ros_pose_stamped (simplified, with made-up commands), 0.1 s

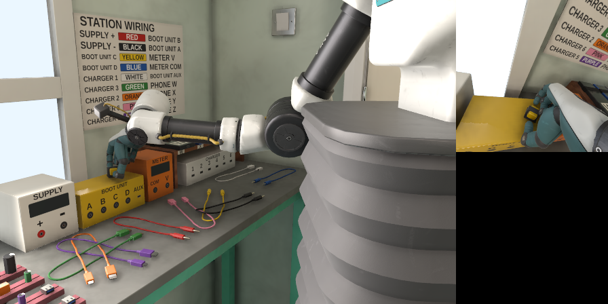R 563 -447 89, 28 7 -96, 55 -83 10, 24, tips 17 20 107, 17 73 108, 6 44 67, -10 41 60, -22 41 54. Base. Camera 227 452 361, 5 -97 -23, -100 -5 0
pose: {position: {x: 0.5626, y: -0.4474, z: 0.0886}, orientation: {x: 0.946, y: 0.291, z: 0.146, w: 0.010}}
gripper: {position: 0.0237}
thumb: {thumb_x: 0.0167, thumb_y: 0.0199, thumb_z: 0.1067}
index: {index_x: 0.0166, index_y: 0.0734, index_z: 0.1079}
middle: {middle_x: 0.0063, middle_y: 0.0437, middle_z: 0.0673}
ring: {ring_x: -0.0099, ring_y: 0.0410, ring_z: 0.0595}
little: {little_x: -0.0220, little_y: 0.0406, little_z: 0.0537}
base: {forward: 0.0000, left: 0.0000, turn_left: 0.000}

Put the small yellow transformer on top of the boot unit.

pose: {position: {x: 0.5624, y: -0.4474, z: 0.0897}, orientation: {x: 0.945, y: 0.291, z: 0.147, w: 0.010}}
gripper: {position: 0.0241}
thumb: {thumb_x: 0.0166, thumb_y: 0.0195, thumb_z: 0.1066}
index: {index_x: 0.0167, index_y: 0.0742, index_z: 0.1078}
middle: {middle_x: 0.0063, middle_y: 0.0437, middle_z: 0.0733}
ring: {ring_x: -0.0099, ring_y: 0.0410, ring_z: 0.0637}
little: {little_x: -0.0213, little_y: 0.0402, little_z: 0.0558}
base: {forward: 0.0001, left: 0.0000, turn_left: 0.000}
